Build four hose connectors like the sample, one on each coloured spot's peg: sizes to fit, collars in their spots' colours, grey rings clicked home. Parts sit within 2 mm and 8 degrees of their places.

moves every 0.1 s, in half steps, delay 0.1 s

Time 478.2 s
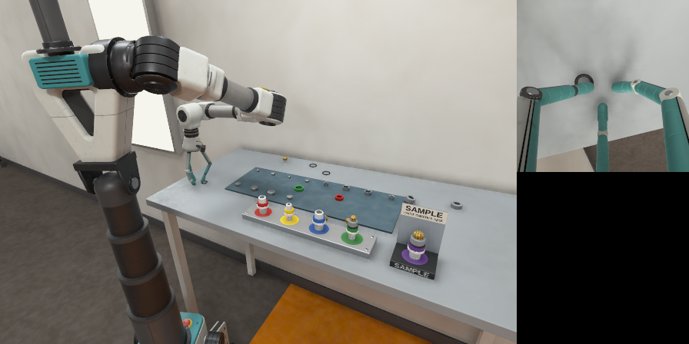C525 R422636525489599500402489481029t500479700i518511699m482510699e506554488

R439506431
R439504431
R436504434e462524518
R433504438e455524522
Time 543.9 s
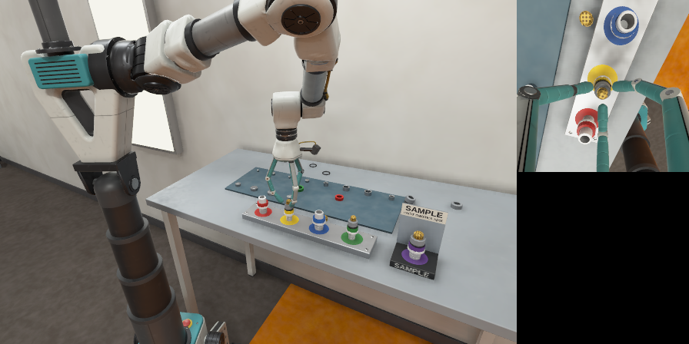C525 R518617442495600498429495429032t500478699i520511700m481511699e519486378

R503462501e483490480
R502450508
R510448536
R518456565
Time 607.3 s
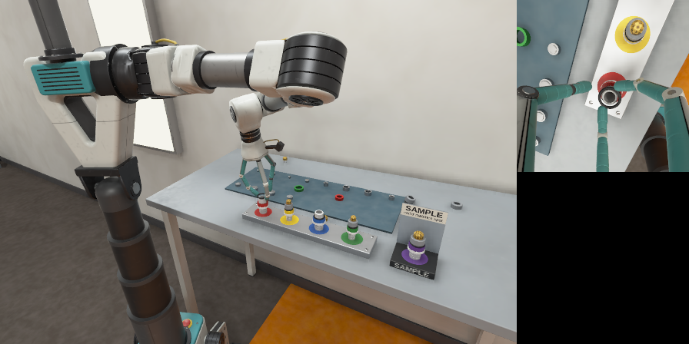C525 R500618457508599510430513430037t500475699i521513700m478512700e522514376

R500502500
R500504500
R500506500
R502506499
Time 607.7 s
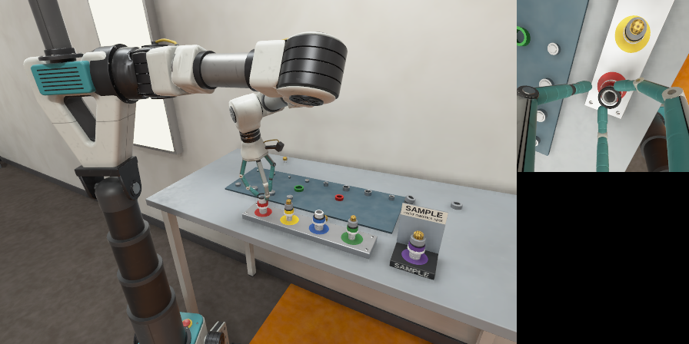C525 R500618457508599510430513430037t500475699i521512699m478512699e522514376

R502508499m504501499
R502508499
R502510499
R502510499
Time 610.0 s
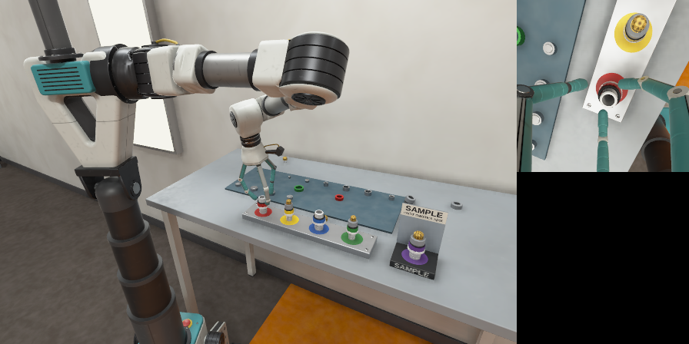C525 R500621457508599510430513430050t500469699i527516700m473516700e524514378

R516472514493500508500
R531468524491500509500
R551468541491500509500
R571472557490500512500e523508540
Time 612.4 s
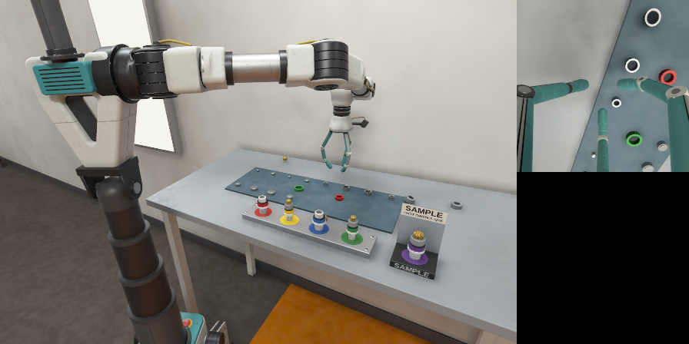C525 R573620505494600497429494430046t500470699i526515699m475515699e538518430

hold
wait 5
R496498497
hold
hold
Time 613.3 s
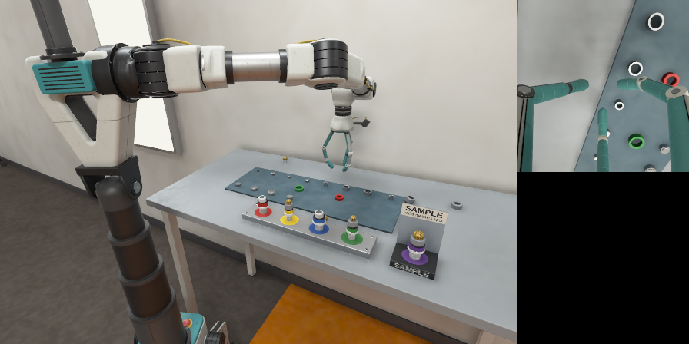C525 R574620505495600498429495430046t500470699i526515699m475515699e538517431

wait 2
B499498500
B495491500
B489480500
B483469501
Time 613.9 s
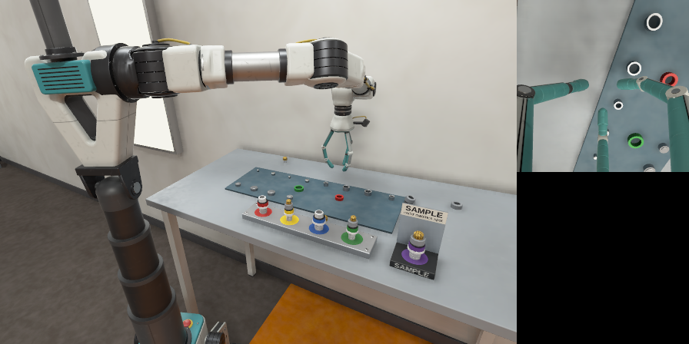C525 R574619504496600498429495430046t500470699i526515699m475515699e540517429

B479460501
B476453500
B473449500
B471447500
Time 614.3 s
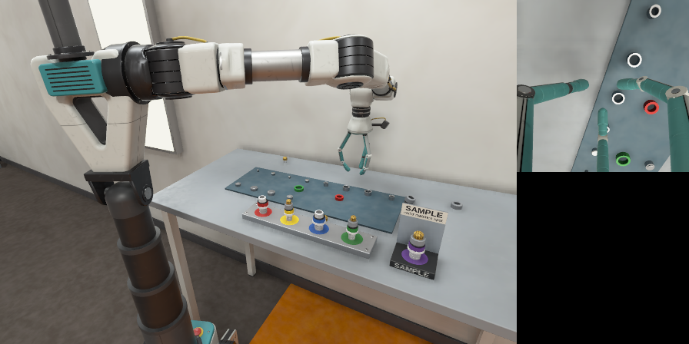C525 R590619493495600498429495430046t500470699i526515699m474515699e555518419

B470447500
B472449500
B474452500
B477457501
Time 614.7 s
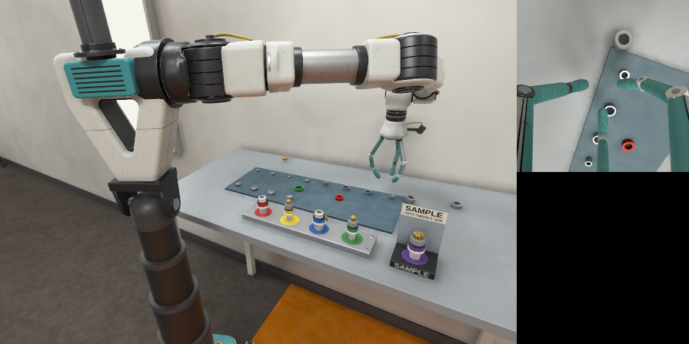C525 R612620476495600498429495430046t500470699i526515699m475515699e575517402

B481466500
B487476500
B492486500
hold
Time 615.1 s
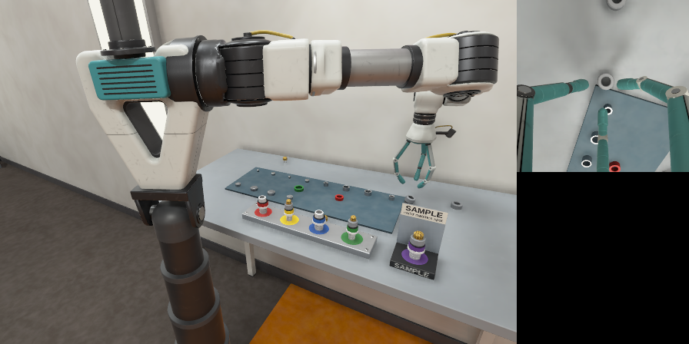C525 R626620465495600498429495430046t500470699i526515699m475515699e590517390

hold
hold
hold
hold
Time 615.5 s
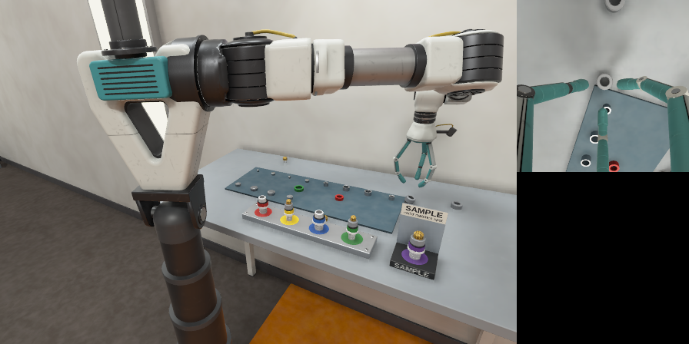C525 R625619466495600498429495430046t500470699i526515699m475515699e590517389

hold
hold
hold
hold
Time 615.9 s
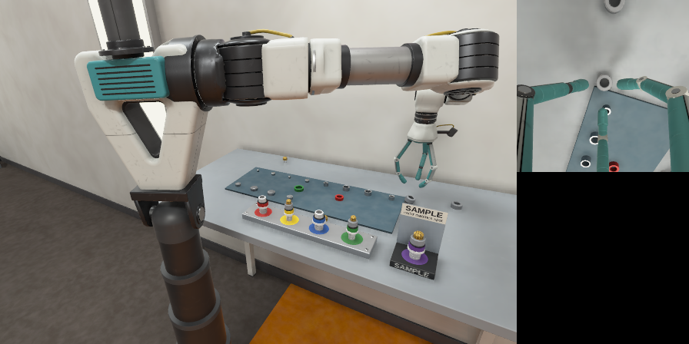C525 R626620465495600498429495430046t500470699i526515699m475515699e591517390

hold
R500510496504500507500
R503522494510500515500
R508538489516500526500
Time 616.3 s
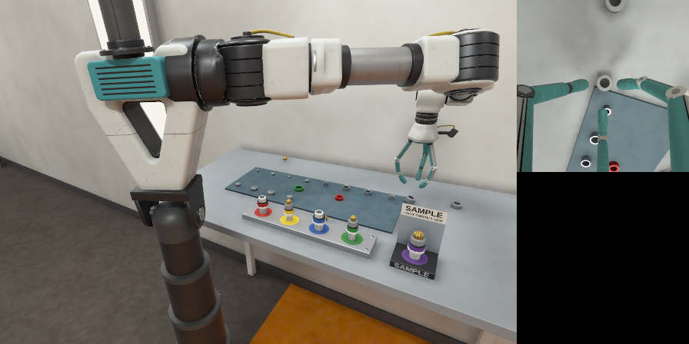C525 R626620465493600499429494429046t500470699i526515699m474515699e591517390

R510546488520500530500
R511546490520500530500
R510540493518500525500
R504526495513500516500
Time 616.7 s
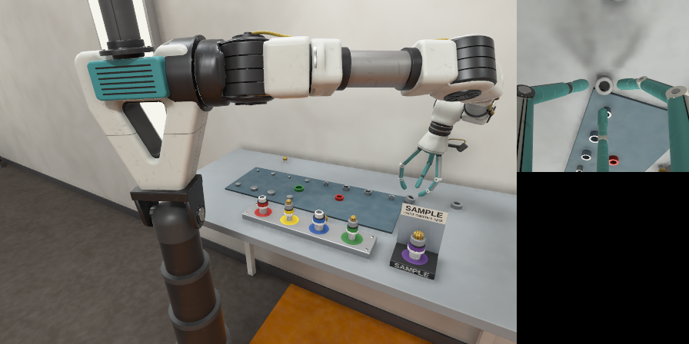C525 R626628465477597508431490429046t500470699i526515699m474515699e590520391

hold
hold
hold
hold
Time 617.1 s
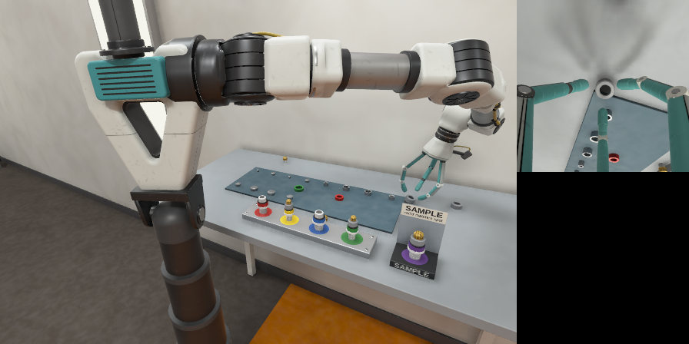C525 R627631465472595512431489428046t500470699i526515699m474515699e590522392

hold
R495502496
R494506497
R489514497
R487520498
R486524499
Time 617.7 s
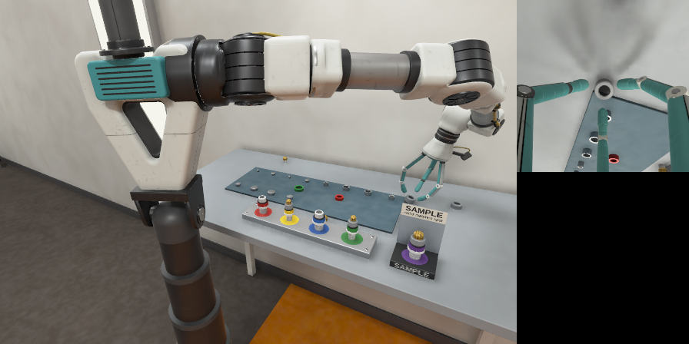C525 R626632464472595512431489428046t500470699i526515699m474515699e590522392

R488524499
R491520500
R494514501
R496508500
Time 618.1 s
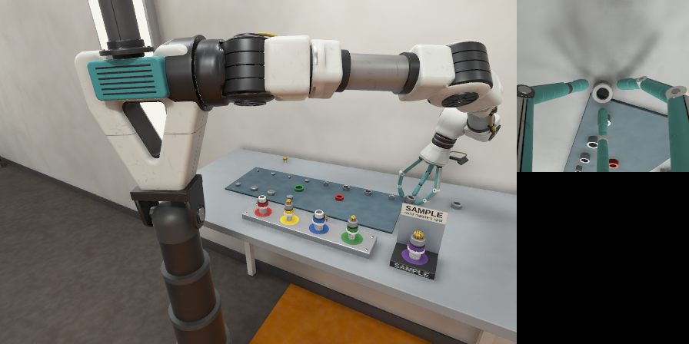C525 R625636465472595512431489428046t500470699i526515699m474515699e590523393

hold
hold
hold
Rt500505500i495497500m505497500
Rt500510500i490495500m510495500
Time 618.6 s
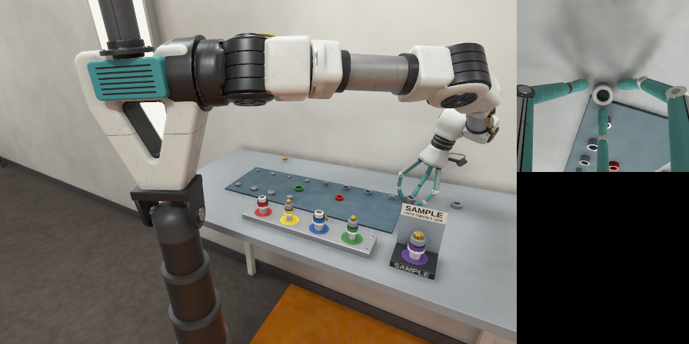C525 R625637465472595512431489428046t500470699i526515699m474515699e590523393

Rt500504500i495497499m505497499
Rt500513496i484490494m516491494
Rt500503500i497498500m500500501
Rt500507498i491495498m508495498
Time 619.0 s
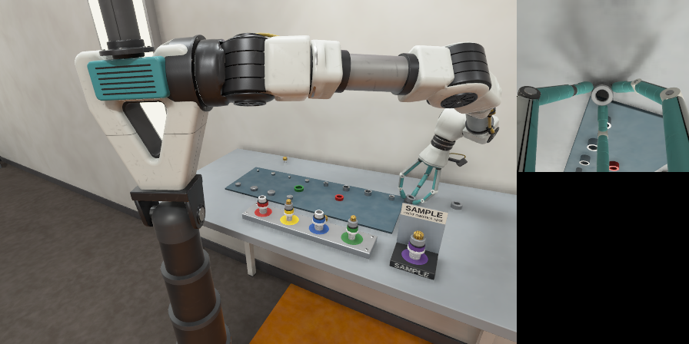C525 R625637465472595512431489428028t500478699i517510698m483510698e590523393

Rt500516495i479488492m522487492
Rt500526490i467480484m534480483
Rt500524491i469481485m531481485
Rt500523492i470482486m530481486
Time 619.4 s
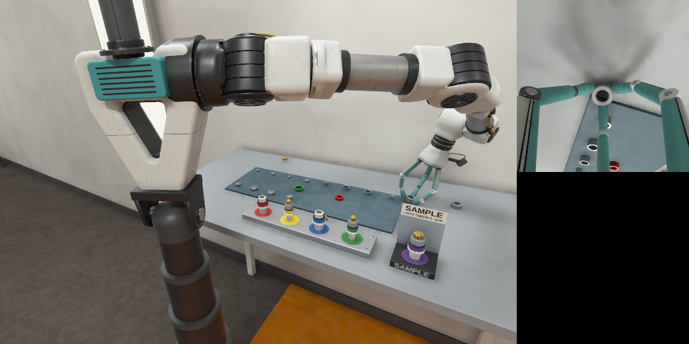C525 R625637465472595512431489428026t500480698i516510699m484510699e590523393

Rt500522492i471482486m529481486
hold
hold
R498490496
R498480496
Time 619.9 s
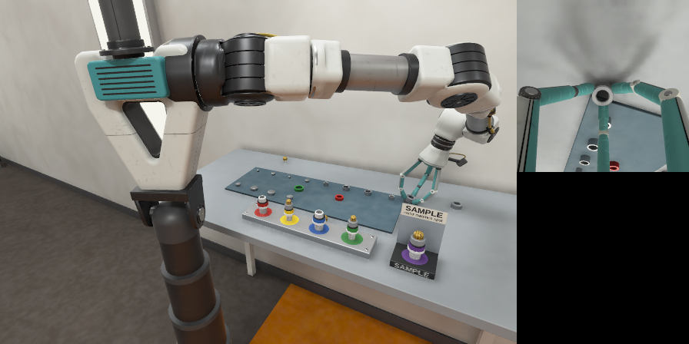C525 R625637465472595512431489428025t500481698i516510698m484510698e590523393

R500460496
R495446496
R472436494
R443434491499500498500
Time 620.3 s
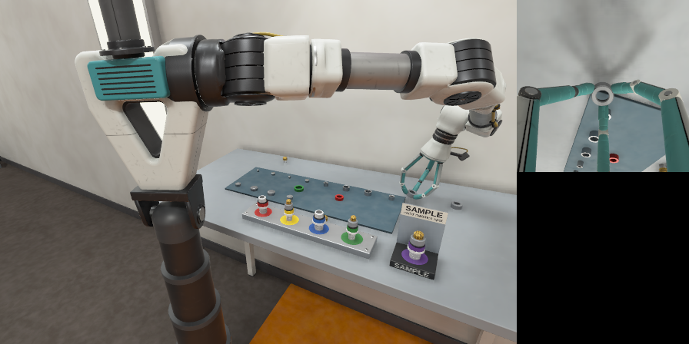C525 R625631464472595512431489428025t500481698i516510698m484510698e590521391

R415436493496500497500
R397442493495500496500
R384448495495500494500
R380452495495500494500
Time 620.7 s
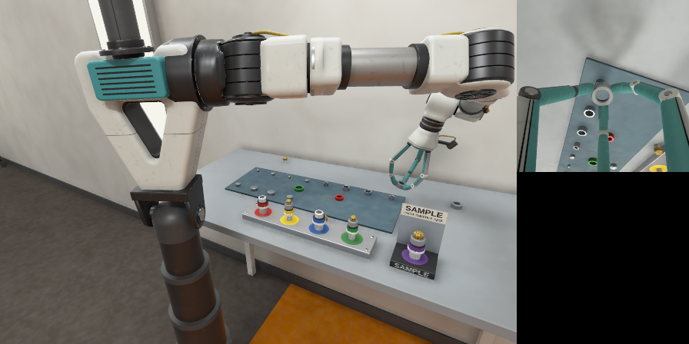C525 R612621464475596511431490429025t500480698i516510698m484510698e590517381

R377460495494500492500
R376466495494500492500
R371478496494500492500i470481486m529480486
R370486494494500492500
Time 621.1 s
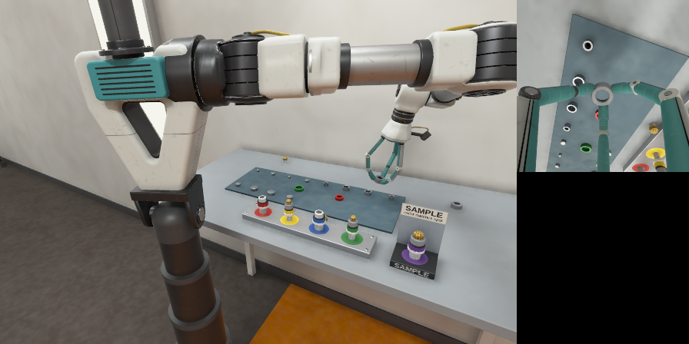C525 R593614463479598508430491429025t500480698i516510698m484510698e589515375

R369492492494500492500
R370494494494498492500
R370494494494498492500
R370494494494500492500
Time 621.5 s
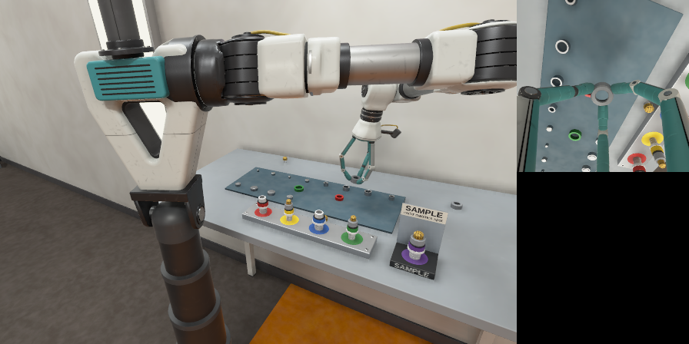C525 R573613462484599504430492429025t500480698i515510698m484510698e589515375

R369494492494500492500
R369496492494500492500
R368496495495500494500
R369496497495500494500e504510593
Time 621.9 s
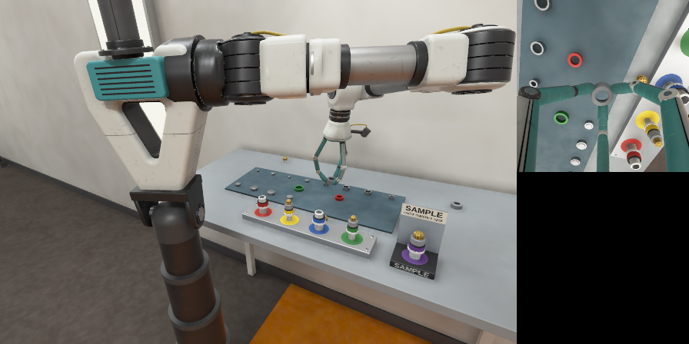C525 R553611461489599501430493429025t500480698i515510698m484509698e590516382

R369496497495500494500e497508606
R370494498495500494500
R371494496495500494500
R370494494495500496500
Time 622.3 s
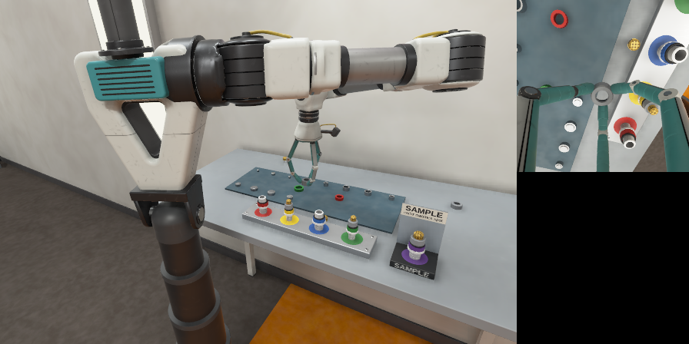C525 R532611461492600498429493430025t500480698i515510698m484509698e590518398

R374496487
R374498480
R382502474e462512608
R390508472
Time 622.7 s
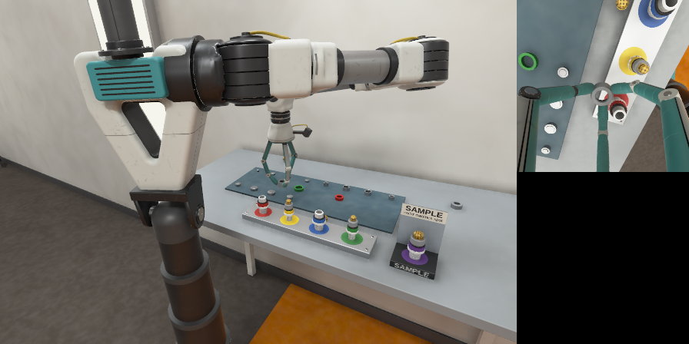C525 R513610459494600497429493430025t500480698i515510698m484509698e587520417

R411518472
R432526479t500522493i472481486m530480485
R459528486
R480524492
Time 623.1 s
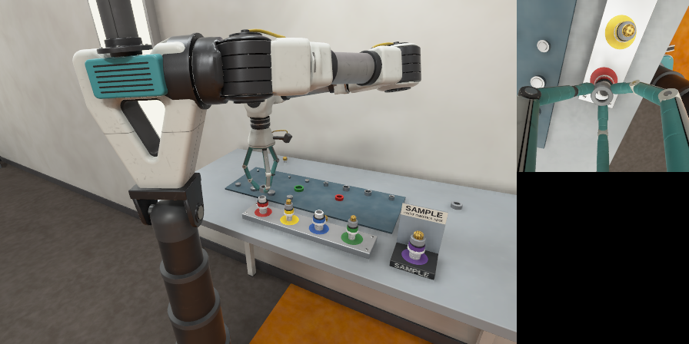C525 R499612456494600496429493430025t500480698i515509698m484509698e580523432

R493518495
hold
hold
R497502499
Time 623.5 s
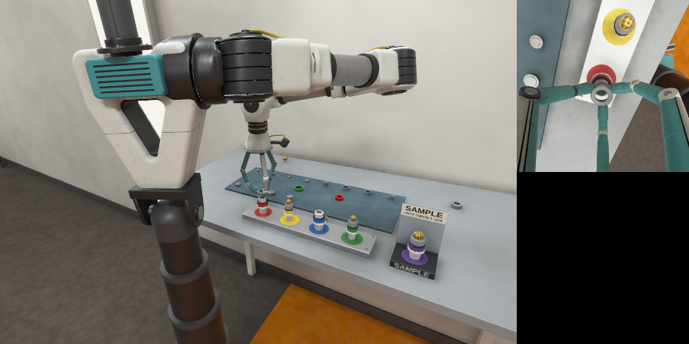C525 R498615455494600496429493430025t500480698i516509698m484509698e579525434

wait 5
R497502499
hold
hold
R496504497501500497500
R496506497m528480486
R495510496503500496500
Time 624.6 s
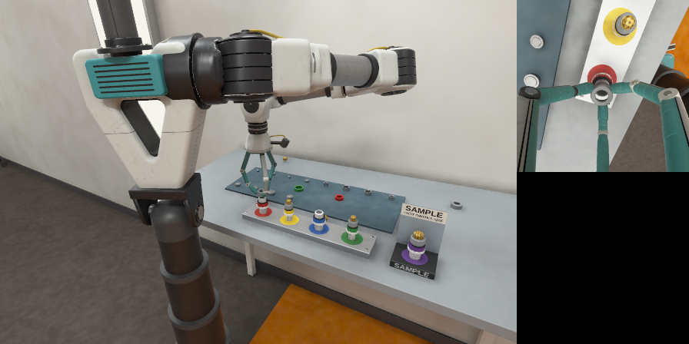C525 R498615455494600497429494430025t500480698i516509698m484509698e579525434

R496510497503500496500
R496510497503500496500
R496508497503500496500
hold
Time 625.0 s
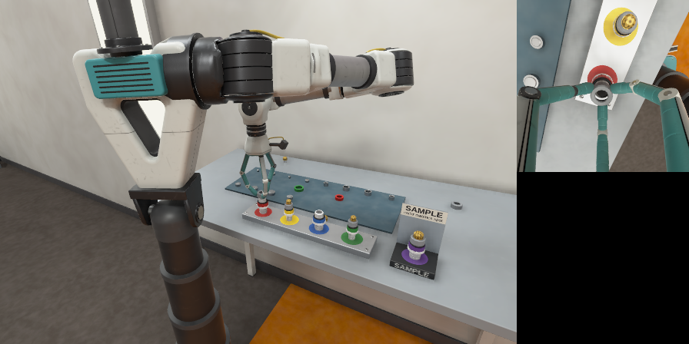C525 R498617455496600498429496430025t500479698i515509698m484509698e578526436

hold
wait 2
R497502499
R497504499
R497506499
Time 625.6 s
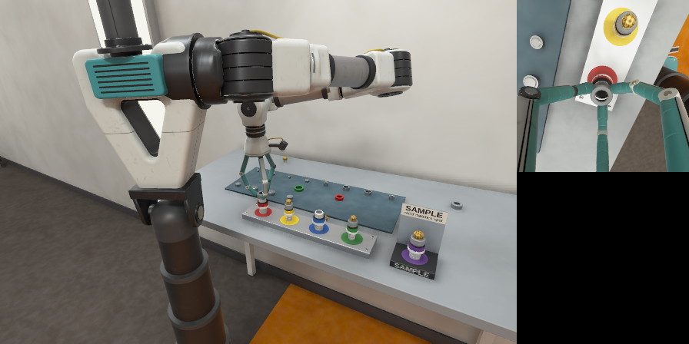C525 R497617455497600498429496430025t500479698i515509698m484509698e578526436

R499508498
R499510498i473481487m529480486
R499512498
R499514498
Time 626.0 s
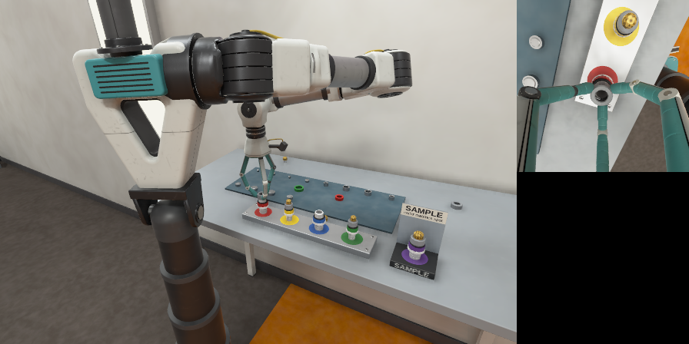C525 R498618455497600498429496430025t500479698i515509698m484509698e578526436

R496514497
R496512497
R496510497
hold
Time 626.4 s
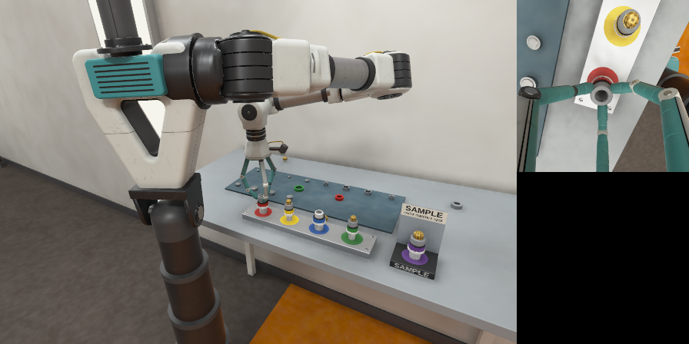C525 R498620455497600498429496430025t500479698i516509698m484509698e578527436

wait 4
R496508497
R497510499
R497512499
R499514498
R499516498i472480486m529480485
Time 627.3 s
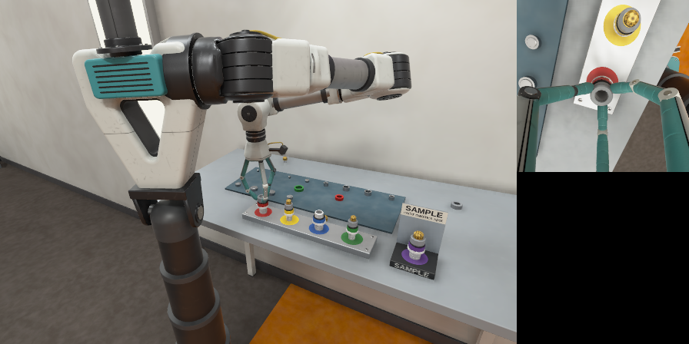C525 R497621455497600498429497430025t500479698i516509698m484509698e577528437

hold
R497516499t500524492i471480486m530480485
Rt500526491i470480485m531479485
Rt500528490i468482485m532482485
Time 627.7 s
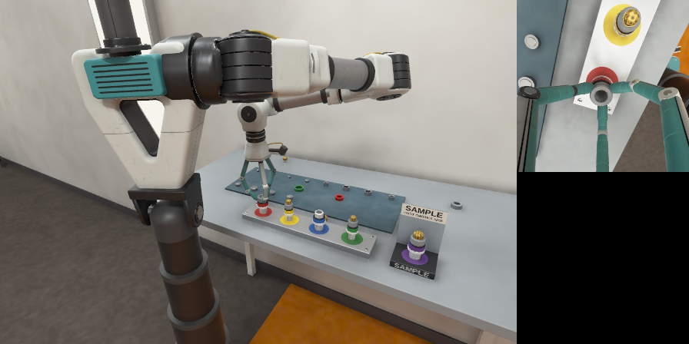C525 R497621455497600499429497430025t500479698i516508698m485508697e577528436

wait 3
R499512498
R499508498e498496505
R499504498
R499502498
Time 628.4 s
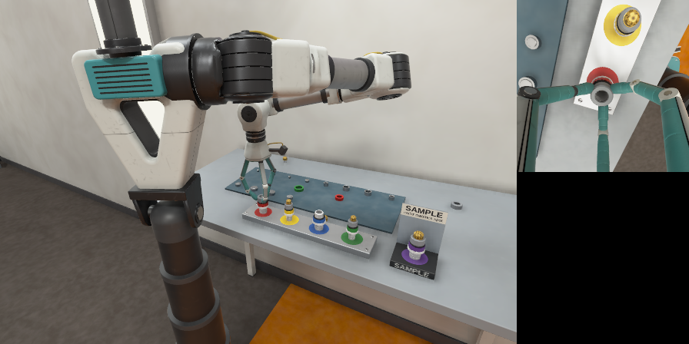C525 R497621455497600499429497430025t500480698i516509698m485509697e577528437

R497498499
R497496499
R497494499
hold
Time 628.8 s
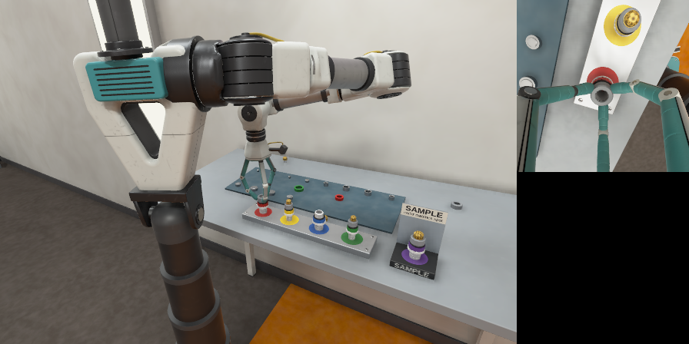C525 R497620455497600498429496430025t500480698i516509698m485510698e577527437

R498496496
hold
hold
hold
